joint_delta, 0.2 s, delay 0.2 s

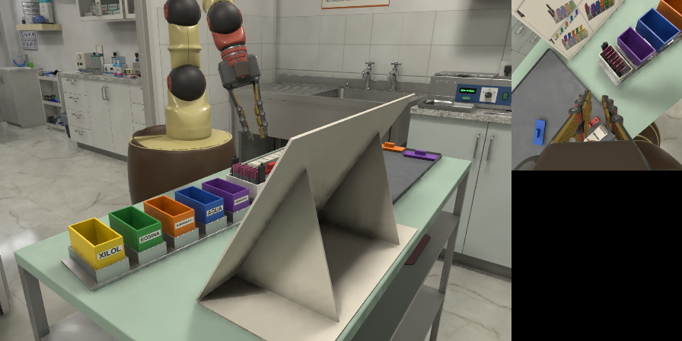R joints 47 -1 5 131 18 26 1, 380 -322 1015, 34 -17 -93, -85 -47 -22, 22. Torso joints 157. Base. Camera 654 -1190 1226, -28 90 -32, 95 30 0

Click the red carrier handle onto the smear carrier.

R438511488498398550811500 B500500500
